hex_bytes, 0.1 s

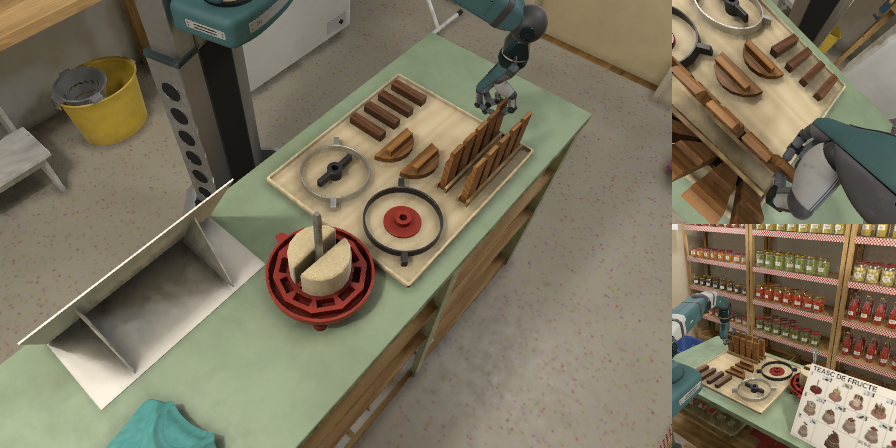R 397 897 927, 38 85 -37, -66 53 53, 9, tips 17 30 107, 18 63 107, 6 43 66. Base. Camera 992, 0 83 56, 100 0 0

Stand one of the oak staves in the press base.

7F28107CC8057F47E6FFF8008008008008008008008007ED800800800
